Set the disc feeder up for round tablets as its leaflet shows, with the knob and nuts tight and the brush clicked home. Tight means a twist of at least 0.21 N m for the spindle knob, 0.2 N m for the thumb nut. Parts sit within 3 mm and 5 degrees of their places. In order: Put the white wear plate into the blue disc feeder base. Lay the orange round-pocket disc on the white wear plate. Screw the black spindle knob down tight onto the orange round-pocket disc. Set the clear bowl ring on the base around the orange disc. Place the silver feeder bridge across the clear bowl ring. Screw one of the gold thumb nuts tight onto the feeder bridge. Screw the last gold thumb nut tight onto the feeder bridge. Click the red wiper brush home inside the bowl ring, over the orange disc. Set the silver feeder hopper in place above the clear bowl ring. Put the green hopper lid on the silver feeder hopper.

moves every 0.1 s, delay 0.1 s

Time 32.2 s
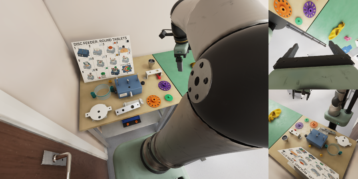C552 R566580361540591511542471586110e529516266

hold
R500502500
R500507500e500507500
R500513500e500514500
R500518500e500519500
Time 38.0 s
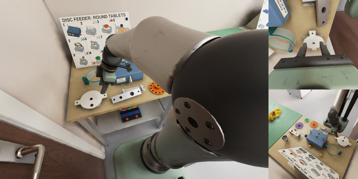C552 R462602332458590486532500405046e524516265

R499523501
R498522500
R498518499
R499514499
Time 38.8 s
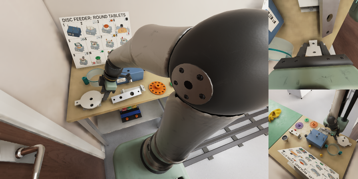C552 R461615332458590486532500405046e525516273

hold
hold
R500500500499501500460
R500500500499501500460
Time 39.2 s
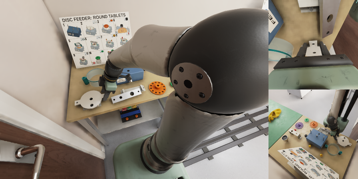C552 R461615332458590486531500405029e525516273

R500500500500500500471
hold
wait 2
R500493500
R501484501
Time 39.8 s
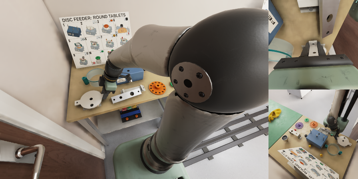C552 R461615332459590486532500405027e525516273

R508475505
R515469510
R523465514
R529464518500501500500
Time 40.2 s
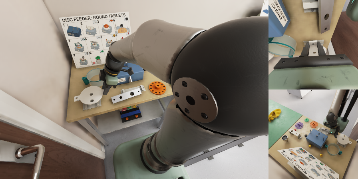C552 R465603335458590486532500405027e525516266

R532464520
R532463521499501500500
R532464521499501500500
R532465521
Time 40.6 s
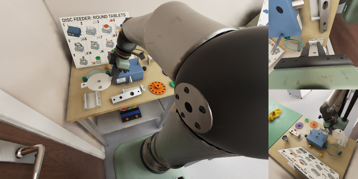C552 R479586344458590486530500405027e525516266

R532468520500501500500
R532472520
R527481517
R521490514
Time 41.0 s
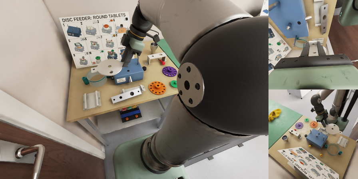C552 R495572353458590487529500404027e528516271

R513498509
R506503505
R502504501
R501503500
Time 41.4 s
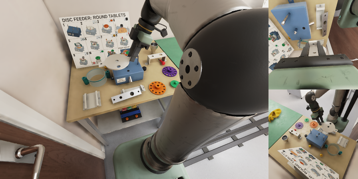C552 R498572356458590487529500404027e529516273

R501502500
hold
hold
hold
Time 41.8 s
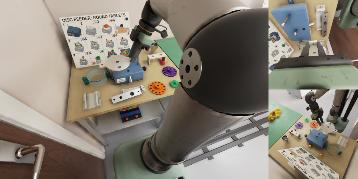C552 R499573356458590487529500404027e529516273

hold
R502499507
R504500515
R508501526
R511500534
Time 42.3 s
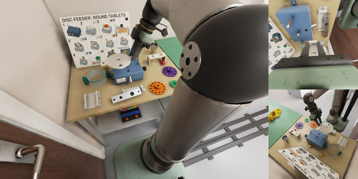C552 R501573362458590487529499404027e531516280

R513502539
R512505537
R509508529e513508528
R506509519
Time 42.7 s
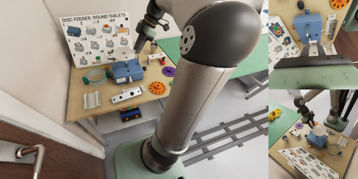C552 R506575377458590486529499404027e536520295

R504508510
R501507504
R500505501
R500503500
